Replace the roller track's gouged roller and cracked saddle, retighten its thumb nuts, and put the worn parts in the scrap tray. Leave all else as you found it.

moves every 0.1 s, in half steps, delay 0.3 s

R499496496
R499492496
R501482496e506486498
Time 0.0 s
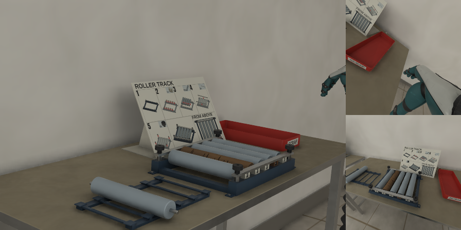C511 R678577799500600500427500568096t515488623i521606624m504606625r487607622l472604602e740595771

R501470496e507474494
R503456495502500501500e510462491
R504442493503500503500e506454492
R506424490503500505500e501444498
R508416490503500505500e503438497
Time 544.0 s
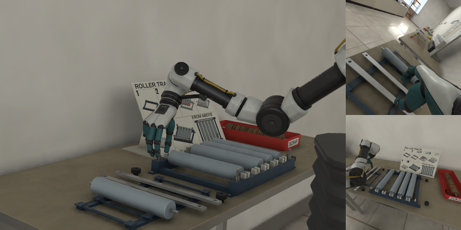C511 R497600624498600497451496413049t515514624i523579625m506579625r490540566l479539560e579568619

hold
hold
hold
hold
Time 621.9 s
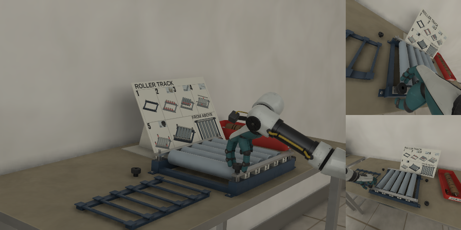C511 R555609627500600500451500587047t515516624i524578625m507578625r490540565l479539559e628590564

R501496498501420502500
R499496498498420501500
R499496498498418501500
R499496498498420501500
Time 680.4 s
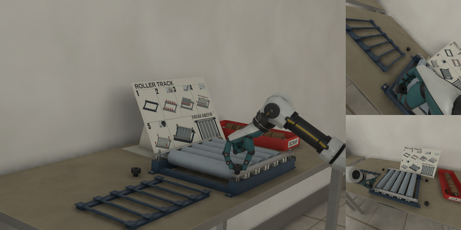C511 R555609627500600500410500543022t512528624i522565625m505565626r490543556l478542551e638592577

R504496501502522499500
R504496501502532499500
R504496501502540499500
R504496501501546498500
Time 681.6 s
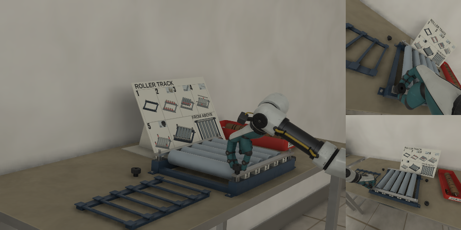C511 R556609628500600500442500581020t511528624i522566625m505562625r490543556l478542551e631591566

hold
R487494489499500502500
Rt506547472i497471488m498482489
hold
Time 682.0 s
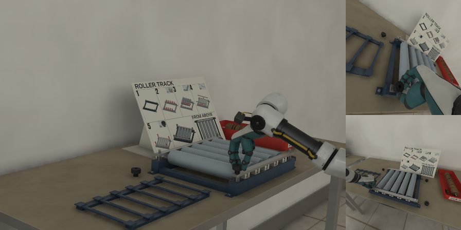C511 R557609628501600501449500586016t516530623i523566626m507556623r490543556l478542551e630591565

R486496487499504502500
R484496488497508503500t511548471i489468487m499489495
R483496484497514503500t514541474i488468487m499487493
R483496484497520503500
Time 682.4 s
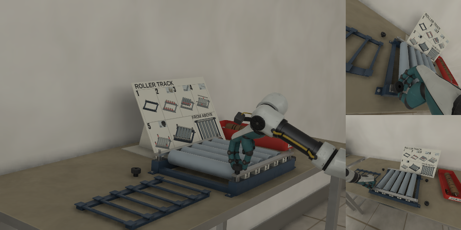C511 R558609629501600501449500586008t511533622i530566626m506546618r490543556l478542551e630591565

R486496485498522501500t515541473i490465484m499484491
R486498487496518501500t516541473i493464484
R486498487496510501500m499483490
Rt517542472m499482489
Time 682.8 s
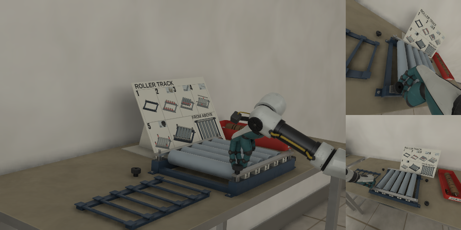C511 R557609629500600501458499591000t506542620i525565627m505548620r490543556l478542551e628590563

R486498485498500501500i491465483
hold
Rt517543471i491464483
Rt517542472i491468485m499482489
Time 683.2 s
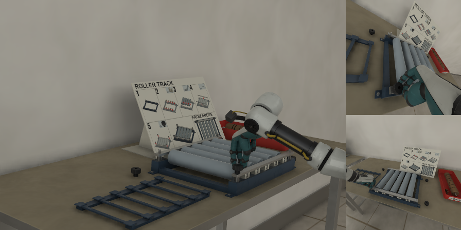C511 R557609629500600501467499594000t505542620i526564627m505548621r490543556l478542551e627590563

R489498489t514530484i493476490m500493495r500499502l500499501
R492496492t511500500i497496497m501514503r500499504l501499503
R492496492t509476504i497513498m501525504r500497507l501498507
Rt508470504i497515498m500530505r500498507l500498505
R487494491t511470502i498515498m499526502l500499503
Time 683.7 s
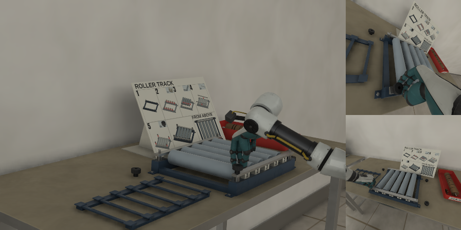C511 R557609629501600502467499595000t505542621i527564627m506548621r490543556l478542551e627590563

R492494492498496501500t506485500i499506500m499510500l500500502
R497488495500494500500t501498500m499502500r500500502
R499480498500494500500t499504500i500498500m500498500l500500502
R501470498500492500500i500499500
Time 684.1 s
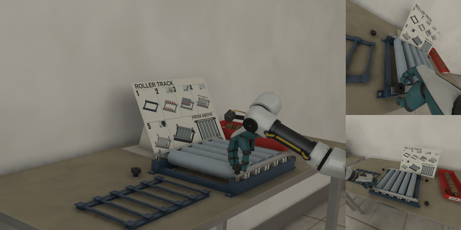C511 R556609627500600500466500594048t514515625i524579625m507578625r490540564l479539557e626589563

R502464499500490500500
R511458511500490500500
R519456526500490500500
R518466522
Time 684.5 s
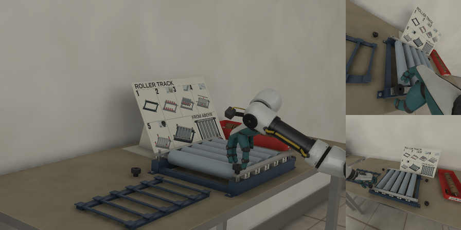C511 R555606627500600500463500593050t516514624i523579625m506580625r490540566l479539559e625589563

hold
hold
hold
hold
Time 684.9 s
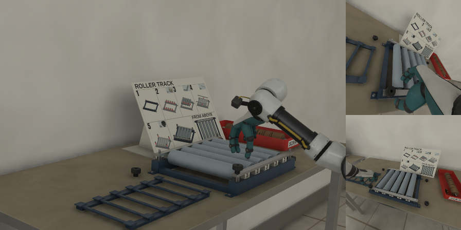C511 R558599631500600500457500590050t516514624i523579625m506579625r490540566l479539559e626589569

hold
R516498521500498500500
R533496545500496500500
R554496577500492500500
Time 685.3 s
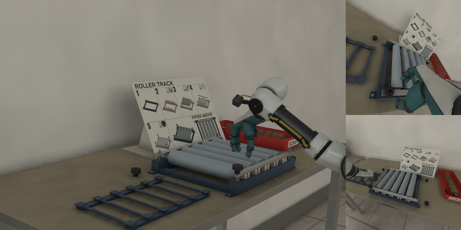C511 R558598631500600500457500590050t516514624i523579625m506579625r490540566l479539559e626589569

R567494596500490500500
R572494607500490500500
R574494606500490500500
R572494607501490502500
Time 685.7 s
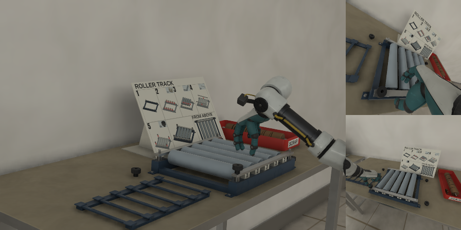C511 R563599639500600500455500589050t516514624i523579625m506579625r490540566l479539559e632590578

R572492607501490502500
R572492607500490500500
R572492607500490500500
R572494607502490499500
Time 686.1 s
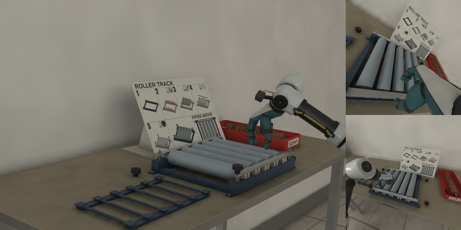C511 R577598660500600500449500586050t516514624i523579625m506579625r490540566l479539559e653585604

R575494608502490501500
R574494606501490502500
R574494606501490502500
R572504607500488500500
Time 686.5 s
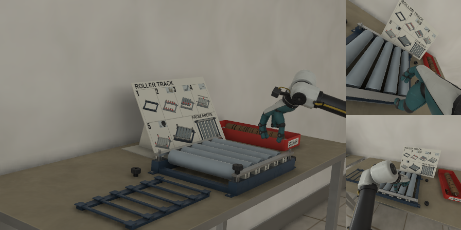C511 R591598681501600500443501582050t516514624i523579625m506579625r490540566l479539559e675568624

R570516606502486499500
R565536596500486500500
R555552583502486501500
R536562550500490500500
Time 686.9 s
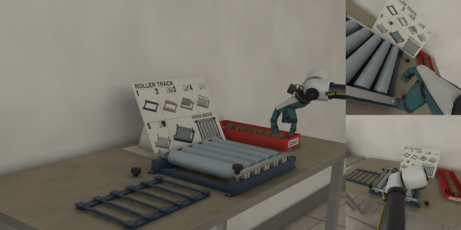C511 R605598702500600500437500578050t516514624i523579625m506579625r490540566l479539559e685549633

R516558523502494499500
R503538503
hold
hold
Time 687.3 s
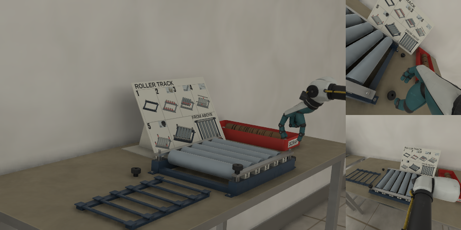C511 R616607718500600500430500572050t516514624i523579625m506579625r490540566l479539559e678552634

hold
hold
hold
hold
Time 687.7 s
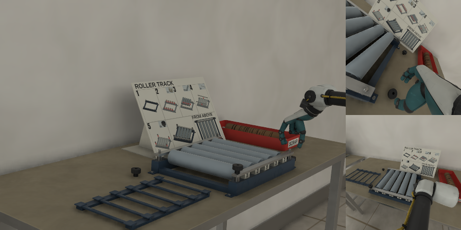C511 R617612719500600500430500571050t516514624i523579625m506579625r490540566l479539559e674555633

R500496494
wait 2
R499494496
hold
R499496496
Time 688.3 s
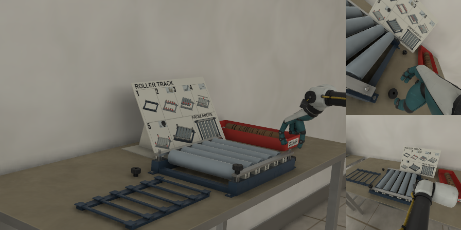C511 R617612719500600500430500571050t516514624i523579625m506579625r490540566l479539559e675555633

R501500496
R504512493
R508526490
R508536490
R504538493
R501536496
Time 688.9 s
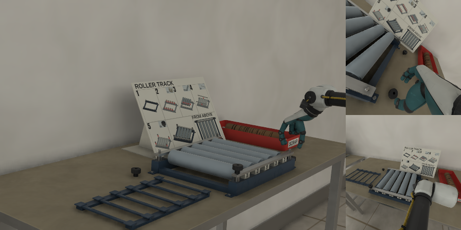C511 R617613719500600500430500571050t516514624i523579625m506579625r490540566l479539559e675556632

R499532496
R499524496
R499516496
R501506496
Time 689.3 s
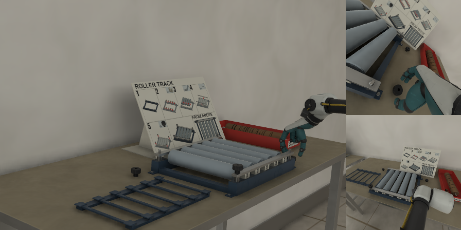C511 R618621718500600500430500571050t516514624i523579625m506579625r490540566l479539559e672559631

R501502498
hold
hold
hold
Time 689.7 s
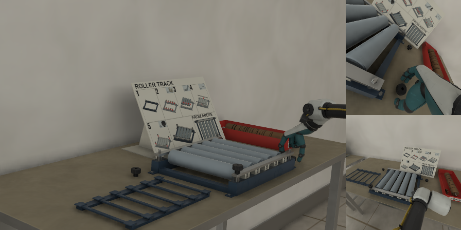C511 R617625718500600500430500571050t516514624i523579625m506579625r490540566l479539559e669561630

Rt499504500i500495500m500495500
hold
Rt500504500i500495500m500495500
Rt500504500i500496500m500495500
Ri500496500m500495500
